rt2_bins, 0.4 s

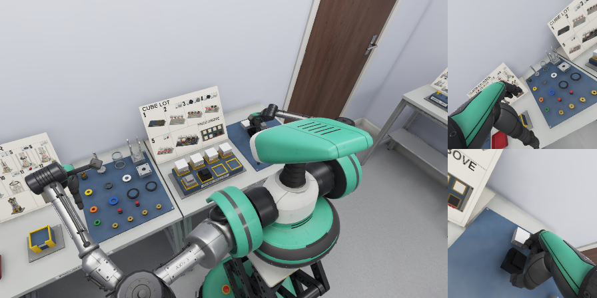R 603 -315 43, 0 0 -100, 99 -17 0, 39, tips 15 9 124, 15 84 125, 7 44 74, -10 40 66, -22 39 59. L 369 565 332, -1 0 -100, -100 1 1, 96, tips 15 12 123, 21 -106 124, 4 -106 125, -13 -107 122, -28 -104 102. Base. Camera -225 442 1017, 57 -39 -72, -51 -86 6

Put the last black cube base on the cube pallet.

0 128 128 115 128 128 128 150 128 128 128 128 128 128 128 128 128 128 128 128 128 128 128 128 128 128 128 128 128 0 128 128 128 128 128 128 128 128 128 128 128 128 128 128 128 128 128 128
